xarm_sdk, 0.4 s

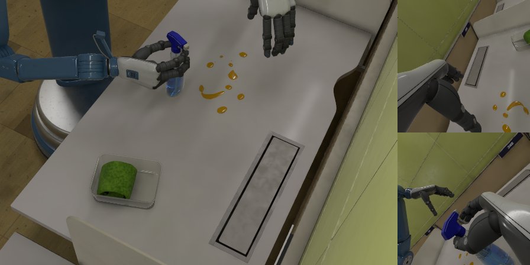R 553 246 208, -39 92 -5, 92 39 8, 55, tips 22 29 177, 33 102 178, 9 107 178, -14 57 94, -30 56 85. L 633 490 310, 0 0 -100, -100 0 0, 136, tips 21 15 175, 30 -148 177, 6 -149 178, -18 -150 173, -40 -147 146. Camera 1705 -138 1493, -53 23 -82, 30 95 7
right.set_servo_cartesian([552.9, 245.7, 208.4, 121.6, -84.4, 171.5])
right.set_gripper_position(341)
right.move_thumb(21.7, 28.5, 176.7)
right.move_index(33.4, 101.9, 178.1)
right.move_middle(8.9, 107.3, 178.4)
right.move_ring(-13.9, 57.0, 93.7)
right.move_little(-30.4, 55.7, 84.8)
left.set_servo_cartesian([632.6, 489.9, 309.5, 179.9, -0.1, -90.0])
left.set_gripper_position(850)
left.move_thumb(21.3, 15.4, 175.3)
left.move_index(29.9, -148.5, 177.0)
left.move_middle(5.7, -149.0, 177.9)
left.move_ring(-17.8, -149.9, 172.6)
left.move_little(-39.9, -147.0, 145.9)

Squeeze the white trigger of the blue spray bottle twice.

right.set_servo_cartesian([548.6, 244.6, 207.6, 122.4, -84.4, 170.8])
right.set_gripper_position(210)
right.move_thumb(23.1, 48.6, 172.7)
right.move_index(32.8, 93.1, 176.6)
right.move_middle(8.8, 97.1, 176.0)
right.move_ring(-13.9, 58.0, 89.7)
right.move_little(-29.4, 55.6, 81.8)
left.set_servo_cartesian([632.7, 489.9, 309.4, 179.9, 0.0, -90.0])
